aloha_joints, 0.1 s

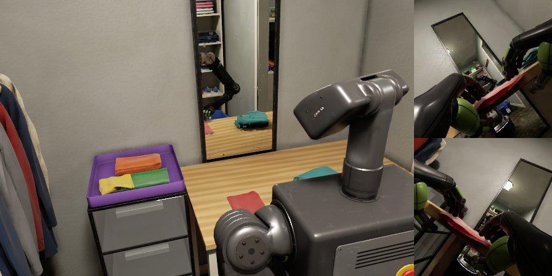R joints 16 37 -70 101 -90 -42 122, 442 -41 791, 76 38 -53, 47 24 85, 40, tips 15 19 125, 21 74 125, 4 75 125, -12 72 122, -27 74 109. L joints -18 1 -12 102 -48 15 46, 440 58 790, 78 -33 -53, -49 21 -85, 48, tips 15 -19 124, 21 -86 126, 4 -78 125, -13 -77 122, -28 -82 109. Torso joints 406. Base. Camera -412 358 1580, 90 -17 -40, -21 -98 -6
[-0.313, 0.019, -0.212, 1.777, -0.845, 0.267, 0.797, 0.50, 0.015, -0.019, 0.124, 0.021, -0.086, 0.126, 0.004, -0.078, 0.125, -0.013, -0.077, 0.122, -0.028, -0.082, 0.109, 0.277, 0.638, -1.225, 1.757, -1.571, -0.741, 2.135, 0.42, 0.015, 0.019, 0.125, 0.021, 0.074, 0.125, 0.004, 0.075, 0.125, -0.012, 0.072, 0.122, -0.027, 0.074, 0.109, 0.406, 0.000, 0.000, 0.000]

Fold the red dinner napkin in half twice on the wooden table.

[-0.308, 0.033, -0.226, 1.794, -0.845, 0.242, 0.809, 0.29, 0.015, -0.029, 0.124, 0.021, -0.075, 0.126, 0.004, -0.066, 0.125, -0.013, -0.065, 0.122, -0.027, -0.069, 0.109, 0.280, 0.640, -1.216, 1.774, -1.548, -0.732, 2.110, 0.24, 0.015, 0.029, 0.125, 0.021, 0.068, 0.125, 0.004, 0.063, 0.125, -0.012, 0.067, 0.122, -0.027, 0.069, 0.110, 0.406, 0.000, 0.000, 0.000]
